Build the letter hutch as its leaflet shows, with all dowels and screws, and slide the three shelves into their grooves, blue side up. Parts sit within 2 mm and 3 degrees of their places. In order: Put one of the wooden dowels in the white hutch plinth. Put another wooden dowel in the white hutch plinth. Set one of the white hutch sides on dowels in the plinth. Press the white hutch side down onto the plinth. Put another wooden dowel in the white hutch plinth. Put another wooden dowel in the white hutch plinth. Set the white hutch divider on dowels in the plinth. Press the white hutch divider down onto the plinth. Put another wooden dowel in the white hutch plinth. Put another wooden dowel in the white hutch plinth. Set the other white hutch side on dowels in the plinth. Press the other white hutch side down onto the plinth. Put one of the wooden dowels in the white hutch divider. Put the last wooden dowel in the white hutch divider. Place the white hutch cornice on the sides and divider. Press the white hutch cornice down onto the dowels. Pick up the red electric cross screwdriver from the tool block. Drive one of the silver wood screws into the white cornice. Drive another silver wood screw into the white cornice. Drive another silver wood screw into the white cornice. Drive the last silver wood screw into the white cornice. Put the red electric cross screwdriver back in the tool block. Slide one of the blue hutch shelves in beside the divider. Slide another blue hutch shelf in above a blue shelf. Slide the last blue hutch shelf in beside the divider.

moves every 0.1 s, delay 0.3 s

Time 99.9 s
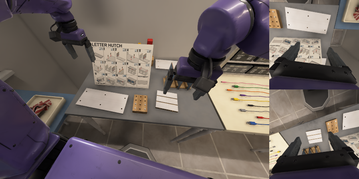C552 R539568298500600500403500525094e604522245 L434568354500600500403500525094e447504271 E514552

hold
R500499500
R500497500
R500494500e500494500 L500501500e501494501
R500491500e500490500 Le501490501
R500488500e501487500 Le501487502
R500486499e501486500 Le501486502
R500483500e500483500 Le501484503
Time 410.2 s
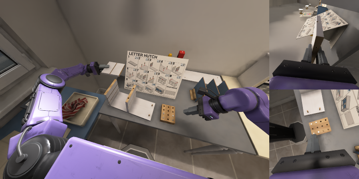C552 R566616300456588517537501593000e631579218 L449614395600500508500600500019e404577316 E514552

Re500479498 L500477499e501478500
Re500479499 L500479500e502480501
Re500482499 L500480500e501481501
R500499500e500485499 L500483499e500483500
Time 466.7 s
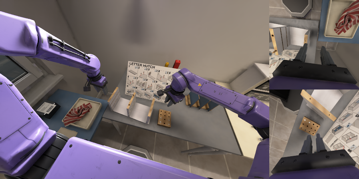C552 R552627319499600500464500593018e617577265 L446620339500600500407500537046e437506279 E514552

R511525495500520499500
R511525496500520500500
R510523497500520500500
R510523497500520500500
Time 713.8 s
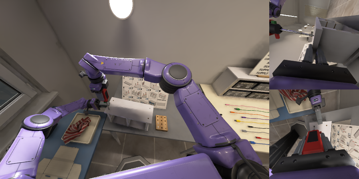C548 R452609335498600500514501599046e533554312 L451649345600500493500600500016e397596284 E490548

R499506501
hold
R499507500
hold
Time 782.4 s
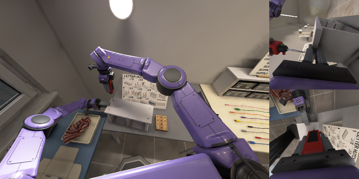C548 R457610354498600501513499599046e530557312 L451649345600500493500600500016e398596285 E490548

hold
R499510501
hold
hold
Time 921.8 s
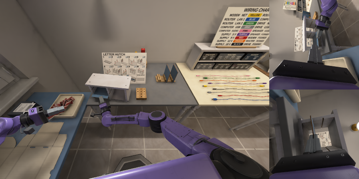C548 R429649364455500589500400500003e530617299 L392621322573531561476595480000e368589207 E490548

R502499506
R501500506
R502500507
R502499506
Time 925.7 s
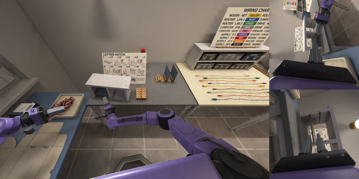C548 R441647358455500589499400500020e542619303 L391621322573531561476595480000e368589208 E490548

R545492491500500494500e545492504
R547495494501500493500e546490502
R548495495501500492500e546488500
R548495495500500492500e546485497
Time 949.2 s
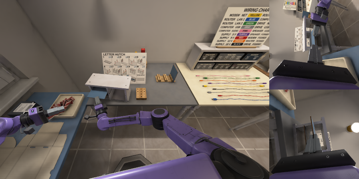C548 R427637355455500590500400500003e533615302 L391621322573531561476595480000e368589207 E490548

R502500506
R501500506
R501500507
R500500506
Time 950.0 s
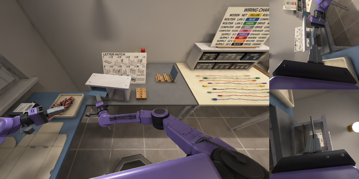C548 R428637360456500590500400500003e533615302 L392621322573531561476595480000e368589207 E490548

R501500506
R501499506
R501499507
R501499507
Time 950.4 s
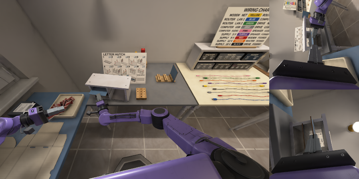C548 R428637362456500590500400500003e533615303 L391621322573531561476595480000e368589207 E490548

R502500507
R502500507
R501500506
R501499506
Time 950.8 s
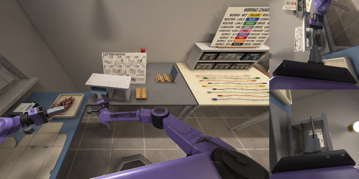C548 R428637365456500590500400500003e533614303 L391621322573531561476595480000e368589207 E490548

R501499506
R501499506
R501500506
R501499506
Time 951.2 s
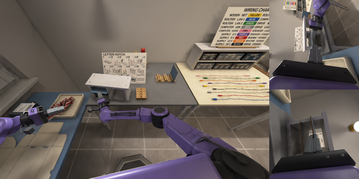C548 R429637367456500590500400500003e533613303 L392621322573531561476595480000e368589207 E490548

R501499506
R501499506
R501499506
R501499506
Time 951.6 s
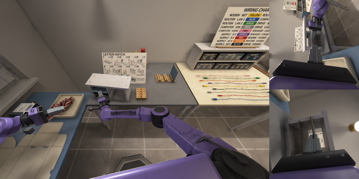C548 R429637369456500590500400500003e532613304 L391621322573531561476595480000e368589207 E490548

R501500505
R501500504
R501500503
hold
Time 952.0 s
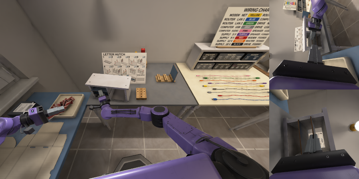C548 R429637372456500590500400500003e532612304 L391621322573531561476595480000e368589207 E490548

R501500502
hold
hold
hold
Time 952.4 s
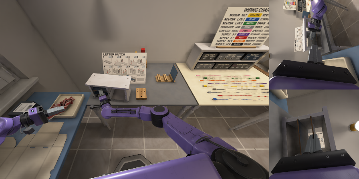C548 R430637372456500590500400500003e532612304 L391621322573531561476595480000e368589207 E490548

hold
hold
hold
R500499500500500500515
R500499500500500500512
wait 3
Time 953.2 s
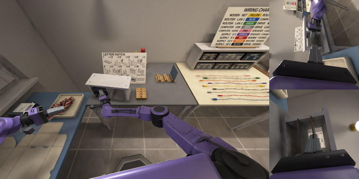C548 R430637373456500590500400500016e532612304 L391621322573531561476595480000e368589207 E490548

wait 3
R501500494
R503500487e508506499
R509501476e516509501
R516501469500500500505e523510502
R525501467e532509505
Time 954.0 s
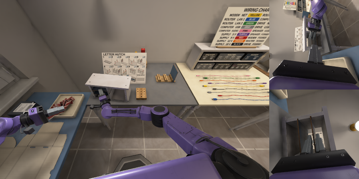C548 R430637371455500589500400500015e533613304 L392621322573531561476595480000e368589207 E490548

R534500470e538508505
R542500476e544506506
R546499480e546503504
R548500485500500497500e548499504
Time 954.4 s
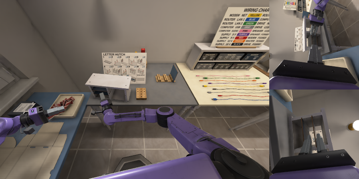C548 R438637359455500589500400500020e544616305 L392621322573531561476595480000e368589208 E490548

R549499488500500494505e548495503
R550500491500500492500e548492501
R550500492500500492500e548490499
R551500493500500492500e548487497
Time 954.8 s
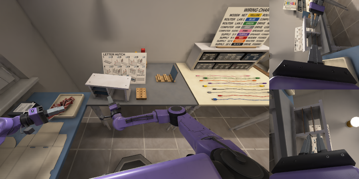C548 R453637353455502589497400501022e557617306 L391621322573531561476595480000e367589207 E490548

R551499494500500492500e548485494
R551498494500500492500e548484491
R550499493500500492505
R550499492500500492500
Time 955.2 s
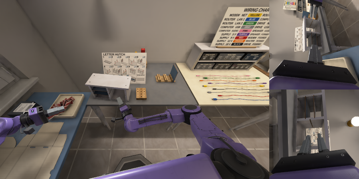C548 R474637349455507589486401501025e580612306 L391621322573531561476595480000e367589207 E490548

R550499493500500491503
R549499497500499491500
R548500501499499491500
R548500509499500490500e539476474
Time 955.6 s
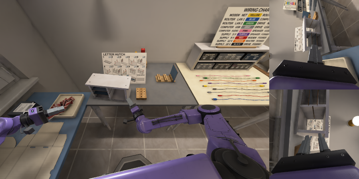C548 R492637346455513589475403501028e597604301 L391621322573531561476595480000e367589207 E490548

R547501515499500488500
R547501520499499486500
R546500522499499486500
R547499523499499486500
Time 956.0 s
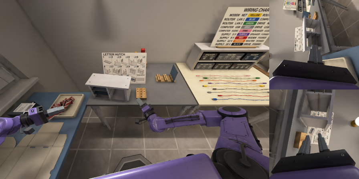C548 R508637348456518588465406502028e608597294 L391621322573531561476595480000e367589207 E490548

R547498522499499486500
R547498521499499486500
R546498521499499486500
R546498521499499486500
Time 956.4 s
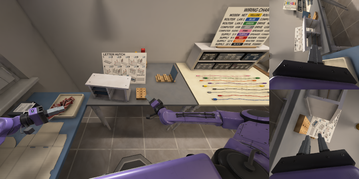C548 R527637356459528587447416503028e621586281 L391621322573531561476595480000e367589207 E490548

R546498522499500486500
R546499522499500486500
R547499522499499486500
R547498521499499486500
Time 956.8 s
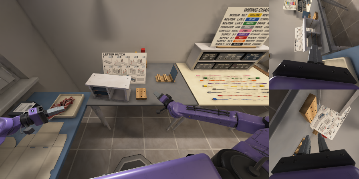C548 R544636364464536586432427503028e626581272 L391621322573531561476595480000e367589207 E490548

R546497521499499486500
R545497521499499486500
R545497522499499486500
R543497524499499486500
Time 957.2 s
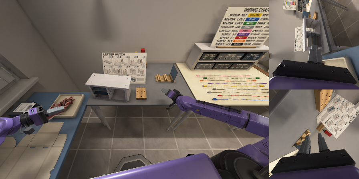C548 R562636372470544585420440503028e628579266 L391621322573531561476595480000e367589207 E490548

R540498527499499485500
R535499533499499483500
R531500538499499482500
R529500540498499481500
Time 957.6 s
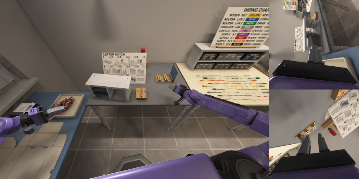C548 R578635381478549584410456502028e628578266 L391621322573531561476595480000e367589208 E490548

R529499541498499481500e487502529
R528500540499499481500
R527502539499499482500
R523506538499500484500
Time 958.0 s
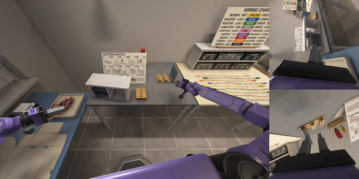C548 R588635393487554583403475501028e626578273 L391621322573531561476595480000e367589207 E490548

R517510536499500488500
R509512528
R504510520
R501507509500501499500
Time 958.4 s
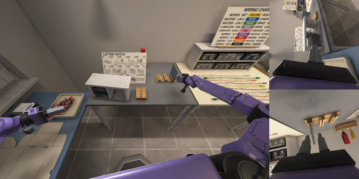C548 R598636408498557582400496500028e620578284 L391621322573531561476595480000e367589207 E490548

R500503503
hold
hold
R501501502500500500503
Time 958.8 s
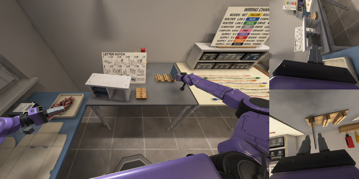C548 R600639415500558582400500501028e614579292 L391621322573531561476595480000e367589207 E490548

R502503504500500500495
R502506508
R502508512501500500497
R501509514
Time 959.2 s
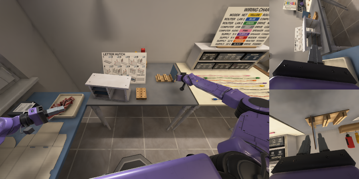C548 R600639416500558582400500501023e614579293 L391621322573531561476595480000e367589207 E490548

R501509513
R501507510e490507509
R501505507
hold
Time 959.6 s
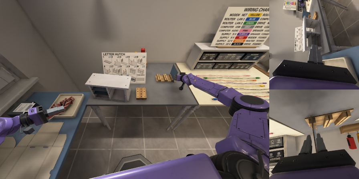C548 R600642420500557582400500501020e611580296 L391621322573531561476595480000e367589207 E490548

R500501501500500500503
hold
R500499500500500500496
hold
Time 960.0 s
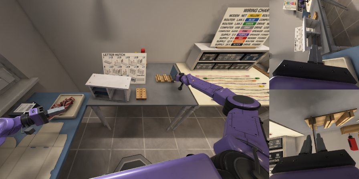C548 R600645422500557582400500501023e608583299 L391622322573531561476595480000e367589208 E490548

hold
hold
R500500500
hold
hold
R500500500500500500491
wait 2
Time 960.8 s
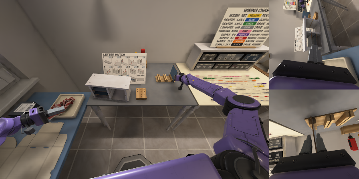C548 R600645422500557582400500501019e608583299 L391622322573531561476595480000e367589208 E490548

hold
R500500500500500500490
hold
hold
hold
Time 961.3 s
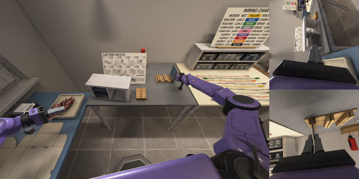C548 R600645422500557582400500501010e608583299 L391622322573531561476595480000e367589208 E490548

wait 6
R500495498
R500490496
R500481492
R499477486500500501500
R497478477501500506500
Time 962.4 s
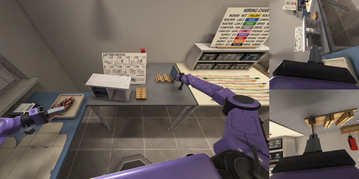C548 R600644422500557582400500501003e609582298 L391622322573531561476595480000e367589207 E490548

R494486468501500512500
R493492462501501515500
R492496460501501517500
R492497460501501517500
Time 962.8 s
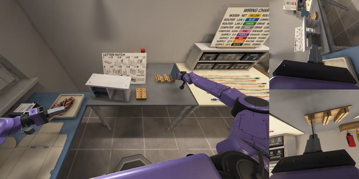C548 R600637415498557582400496501003e616579290 L392622322573531561476595480000e367589208 E490548

R490498460501501517500
R487498461501501516500
R483500463501500516500
R477501467501500516500
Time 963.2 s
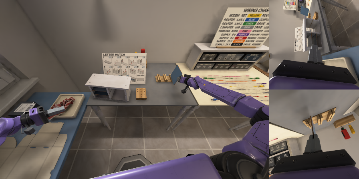C548 R597635401488554583403475503003e624578276 L391622322573531561476595480000e367589208 E490548

R472503470501500516500
R468503472501501515500
R467503473501501515500
R467502473501501515500
